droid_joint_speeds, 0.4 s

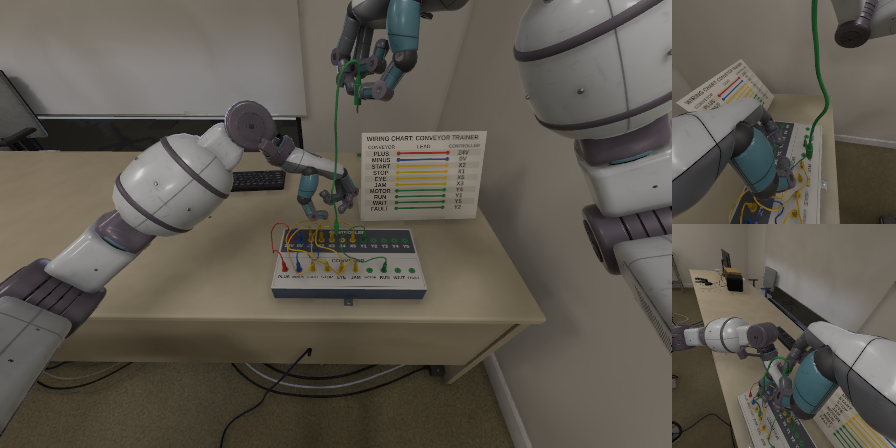R joints 99 33 -32 116 85 -96 38, 612 -32 504, -19 29 -94, 77 64 5, 0, tips 25 44 133, 28 70 135, 9 56 79. L joints 82 36 -46 108 87 -79 6, 638 6 241, -33 -19 -92, -50 87 0, 12, tips 24 -36 133, 26 -81 135, 9 -55 93. Torso joints 415. Base. Head 0 45. Camera 225 0 629, 71 0 -71, 0 -100 0

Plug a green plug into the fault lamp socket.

[0.00, 0.00, 0.00, 0.00, 0.00, 0.00, 0.00, 1.00, 0.000, 0.000, 0.000, 0.000, 0.000, 0.000, 0.000, 0.000, 0.000, -0.03, 0.05, 0.02, 0.14, -0.03, 0.02, 0.06, 0.90, 0.000, 0.000, 0.000, 0.000, 0.000, 0.000, 0.000, 0.000, 0.000, 0.000, 0.000, 0.000, 0.000, 0.00, 0.00]
